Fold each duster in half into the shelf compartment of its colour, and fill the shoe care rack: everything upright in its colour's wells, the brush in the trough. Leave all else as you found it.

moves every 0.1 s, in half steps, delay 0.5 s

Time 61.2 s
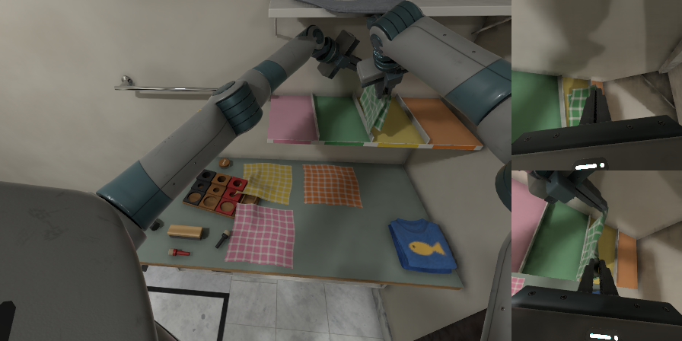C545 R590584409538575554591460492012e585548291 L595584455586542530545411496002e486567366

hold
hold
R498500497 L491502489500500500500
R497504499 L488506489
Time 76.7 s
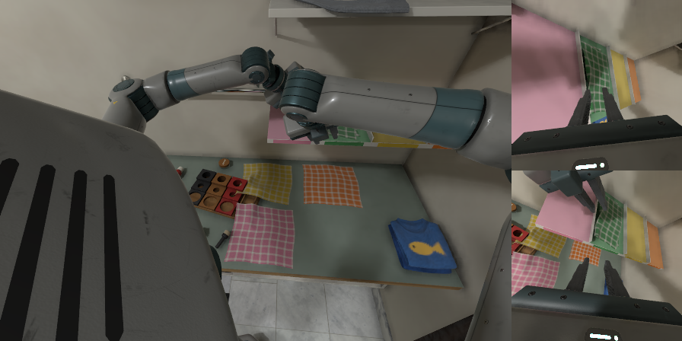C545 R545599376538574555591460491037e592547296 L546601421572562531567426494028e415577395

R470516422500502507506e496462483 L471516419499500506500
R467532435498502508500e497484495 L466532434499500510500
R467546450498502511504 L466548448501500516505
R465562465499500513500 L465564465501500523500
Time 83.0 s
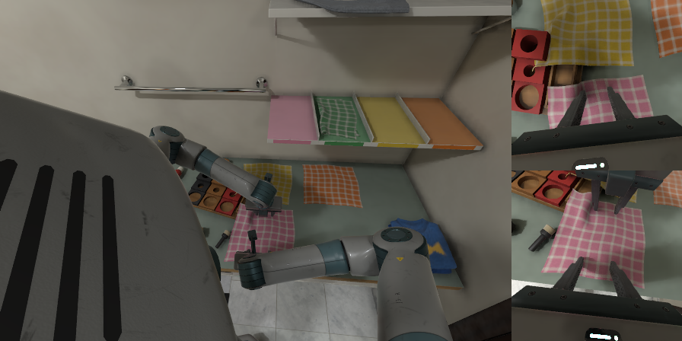C545 R498706349505582557600500491064e574623306 L504707394503593537600501491052e428612392

hold
R501504497500500500496
hold
hold
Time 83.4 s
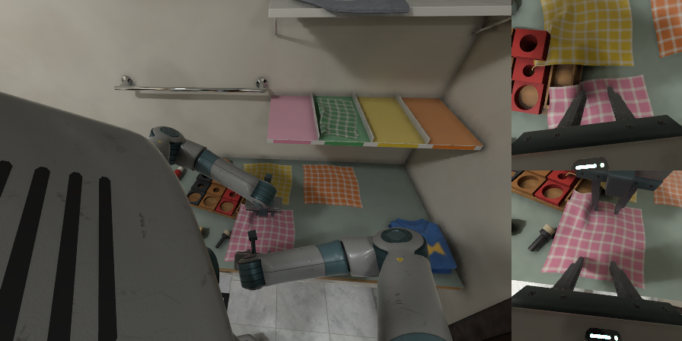C545 R498707350505582557600500491064e574623306 L504707394503593538600500491052e428612391

L501504497
R501504497498500501495
hold
R501504497498500501495
L501502497
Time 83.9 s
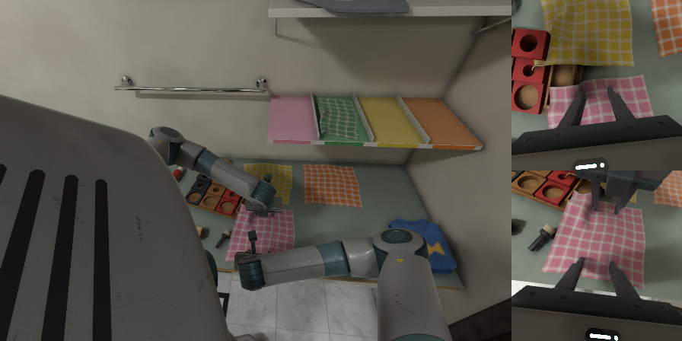C545 R498707350505581558600500491061e574623306 L504707394503593538600500491052e428612392

R499504498500500500494
L501504497
R499502498500500500490
R501504497498500501490
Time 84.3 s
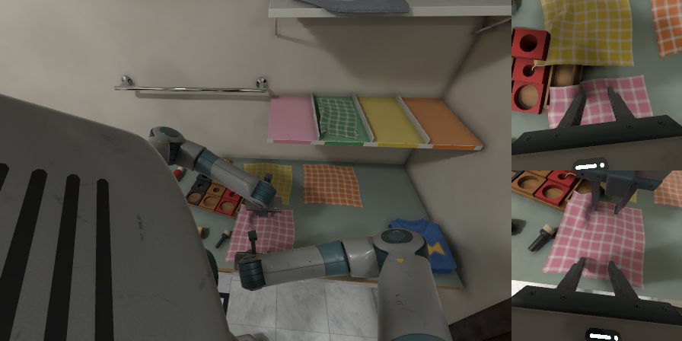C545 R498707350505582557600500491053e574623306 L504707394503593537600500491052e428612392

R501504497498500501492
hold
R501504497500500500490
R501504497500500500490
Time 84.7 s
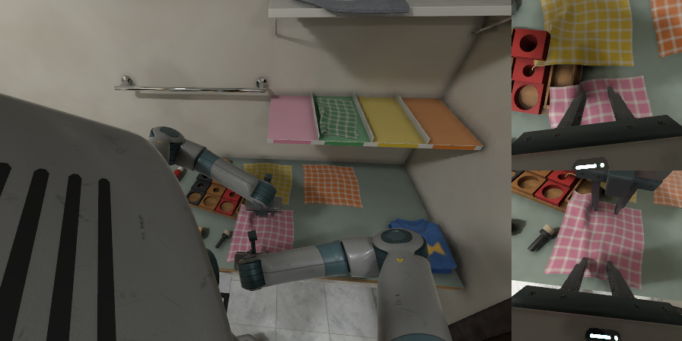C545 R498707350505582558600500491039e574623306 L504707394503593537600500491052e428612392

R501504497500500500492
hold
R501504497497500499493
hold
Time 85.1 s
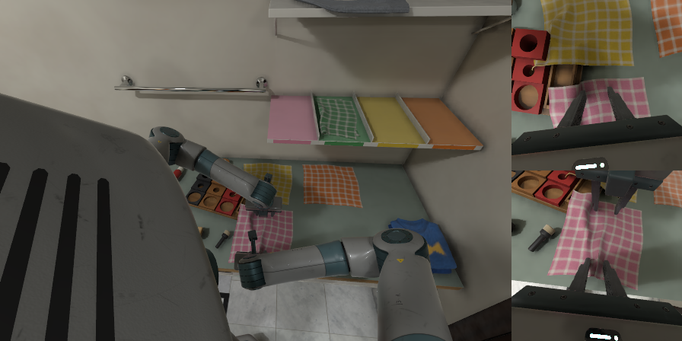C545 R498707350505582557600500491022e574623306 L504707394503593537600500491052e428612391

R501504497498500501495
R501504497500500500500
L501504497500500500496
hold
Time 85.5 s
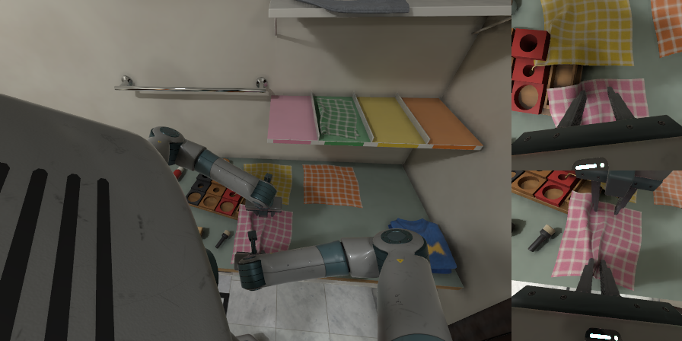C545 R498707350505582558600500491007e574623306 L504707394503593537600500491052e428612392

L498504497
hold
L498504497498500501496
hold
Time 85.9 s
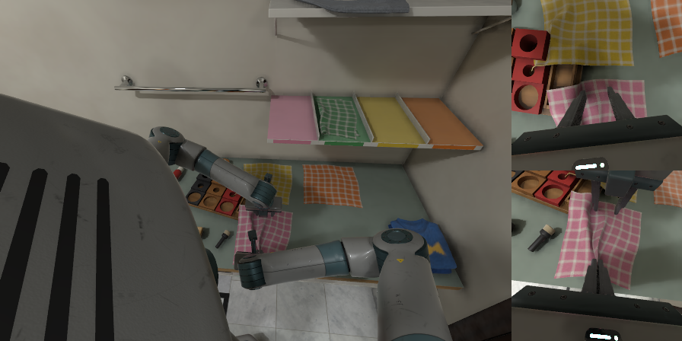C545 R498707350505582557600500491003e574623306 L505707394504593537600500491048e428612391

L498504497500500500495
hold
L498504497501500502494
hold
L499506498498500501490
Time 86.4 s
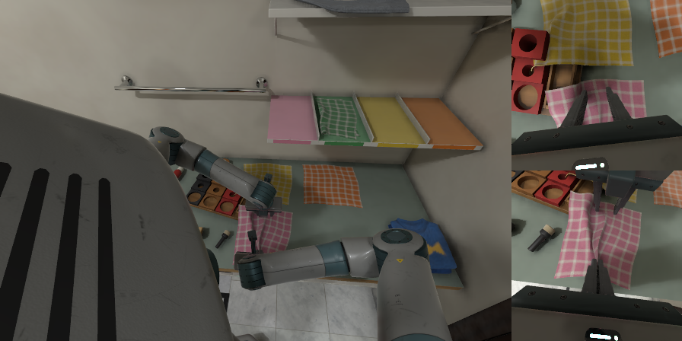C545 R498707350505582558600500491003e574623306 L505707394504593537600500491045e427612392

hold
L496504498498500501490
L496504498501500502490
L498506497501500502491
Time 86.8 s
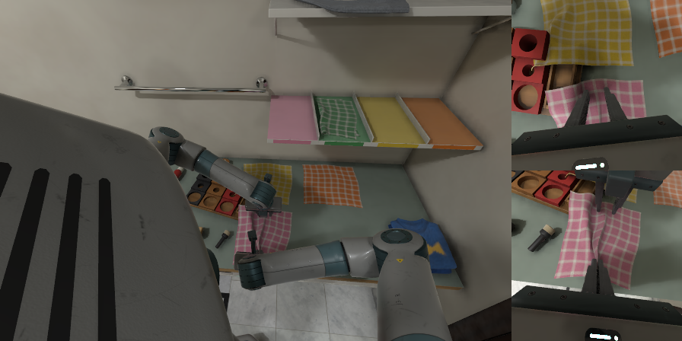C545 R498707350505582558600500491003e574623306 L504707394504593538600500491035e428613391

hold
L498504497
hold
R501506497
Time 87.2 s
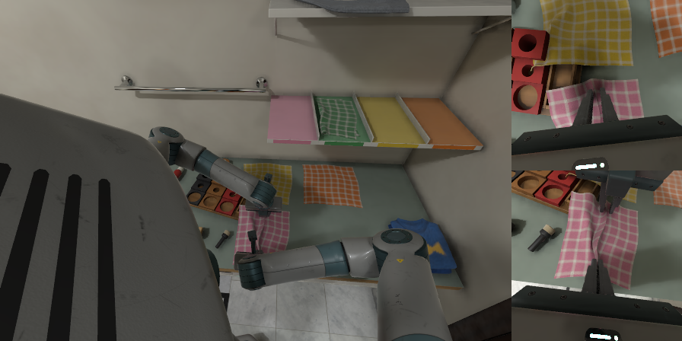C545 R498707350505582558600500491003e574623306 L505707394504593537600500490017e427612391

L498506497
R501504497
L498504497
hold
hold
L498506497
hold
L498504497
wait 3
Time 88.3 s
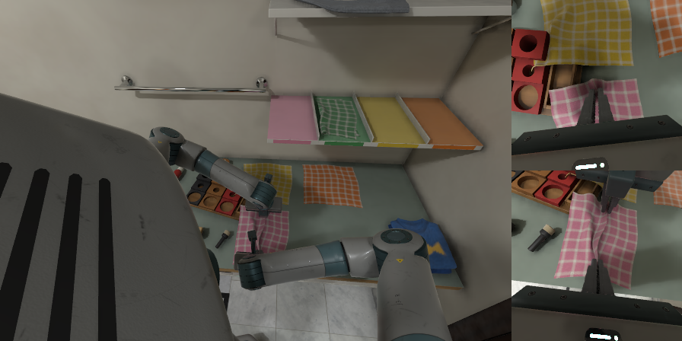C545 R498707350505582558600500491003e574624306 L504707394504592538600500490007e428613391

L498506497
hold
L498504497
hold
hold
R501506497 L498506497
hold
R501504497
L498504497
hold
hold
L498506497
hold
L498504497
hold
hold
hold
L498506497
hold
hold
L498504497
R501506497
hold
R501504497 L498506497
hold
hold
L498504497
hold
hold
hold
L498506497
hold
L498504497
hold
R501506497
L498506497
R501504497
hold
L498504497
hold
hold
hold
L498506497
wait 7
R501502497 L498502497
R501498497 L498498497
hold
L498498497498498501495
hold
L501498497500500500500
L501498497
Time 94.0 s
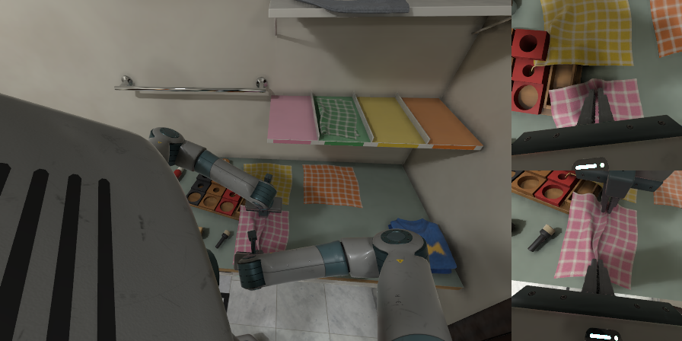C545 R498707350505582557600500491003e574624306 L504707394504592538600500490007e427613391

hold
hold
R501492497 L502492496
R502482496 L503482498
